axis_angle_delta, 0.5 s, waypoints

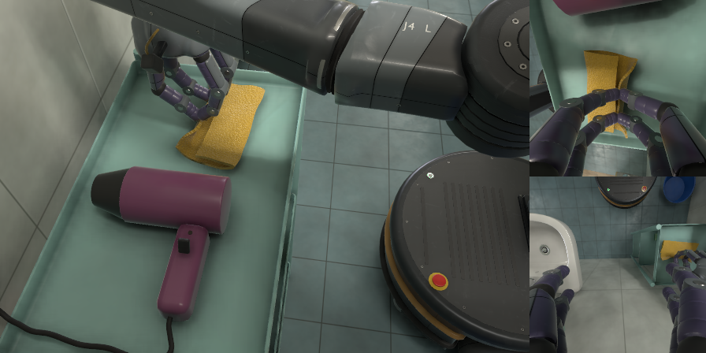R 680 -91 1123, 0 0 -100, 0 100 0, 151, tips 22 -87 176, 22 87 176, -22 87 176, -22 -87 176. L 708 204 848, -19 2 -98, 98 -8 -19, 0, tips 22 9 174, 22 -4 172, -22 -6 173, -22 6 173. Camera 538 698 1356, 9 -58 -81, -99 -15 -1

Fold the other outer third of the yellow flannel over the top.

right position: 0.0 0.0 0.0
left position: -0.7 0.0 0.3; rotation: -0.10 -1.00 -0.01 6.7; thumb: 0.0 -1.8 -1.0; index: 0.0 2.4 -1.3; middle: 0.0 2.6 -1.5; ring: 0.0 -2.7 -1.5
